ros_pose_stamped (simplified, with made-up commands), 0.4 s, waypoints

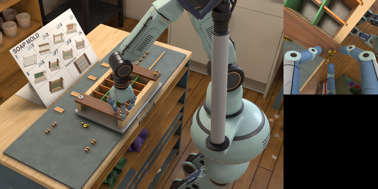R 298 249 112, 3 -7 -100, -100 -10 -3, 47, tips 0 -31 146, 27 15 146, -27 16 146. Base. Camera -287 1176 1168, 35 -66 -66, -88 -48 1
pose: {position: {x: 0.2980, y: 0.2491, z: 0.1119}, orientation: {x: 0.740, y: -0.672, z: 0.035, w: 0.015}}
gripper: {position: 0.0465}
thumb: {thumb_x: 0.0000, thumb_y: -0.0314, thumb_z: 0.1463}
index: {index_x: 0.0269, index_y: 0.0152, index_z: 0.1460}
middle: {middle_x: -0.0270, middle_y: 0.0162, middle_z: 0.1461}
base: {forward: 0.0000, left: 0.0000, turn_left: 0.000}

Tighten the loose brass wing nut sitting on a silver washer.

pose: {position: {x: 0.2882, y: 0.2444, z: 0.1180}, orientation: {x: 0.740, y: -0.672, z: 0.008, w: 0.006}}
gripper: {position: 0.0474}
thumb: {thumb_x: 0.0000, thumb_y: -0.0315, thumb_z: 0.1462}
index: {index_x: 0.0271, index_y: 0.0154, index_z: 0.1460}
middle: {middle_x: -0.0279, middle_y: 0.0164, middle_z: 0.1461}
